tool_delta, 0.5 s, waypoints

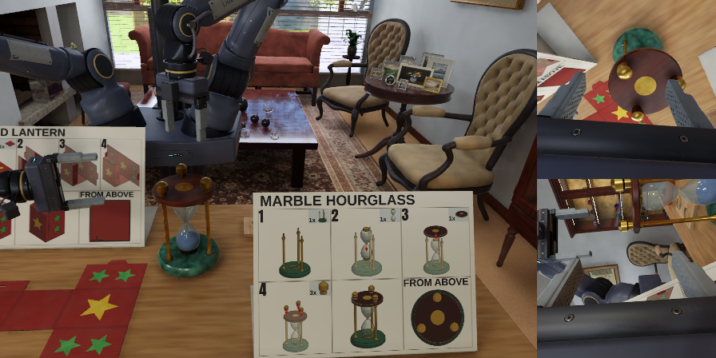R -363 404 745, 96 1 28, -1 100 0, 96. L -175 310 816, 0 100 0, 83 0 -56, 86. Base. Camera 615, 2 46 89, 100 -3 0

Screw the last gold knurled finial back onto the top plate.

R497487474500500500514 L516500465500500500524 B500500500
